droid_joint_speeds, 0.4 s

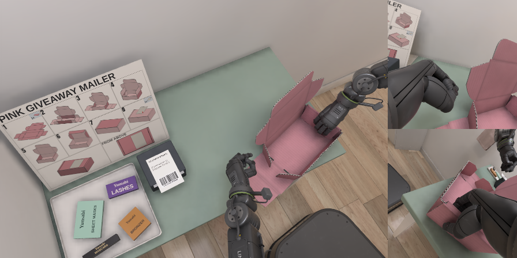R joints 93 34 -132 93 -41 30 101, 456 -102 813, 1 -3 -100, -15 99 -3, 14, tips 13 26 104, 19 52 105, 4 52 104, -10 51 102, -23 50 92. L joints 39 71 -68 107 12 3 119, 510 204 909, 16 -85 -50, -99 -12 -10, 0, tips 20 -40 69, 14 -45 106, 5 -37 64, -9 -34 61, -19 -33 53. Torso joints 727. Base. Camera 372 501 1738, 34 -24 -91, -58 -81 0

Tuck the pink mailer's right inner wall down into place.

[-0.01, -0.01, 0.01, -0.04, 0.02, 0.00, 0.01, 1.00, 0.000, 0.000, 0.000, 0.001, 0.004, 0.003, 0.000, 0.000, 0.000, 0.000, 0.000, 0.000, 0.000, -0.003, 0.000, -0.71, 0.08, 0.76, 0.49, -0.25, -0.47, -0.17, 1.00, 0.000, 0.003, -0.002, 0.000, 0.007, -0.003, 0.000, 0.000, 0.000, 0.000, 0.001, -0.010, 0.000, 0.000, 0.000, 0.000, 0.000, 0.000, 0.000]
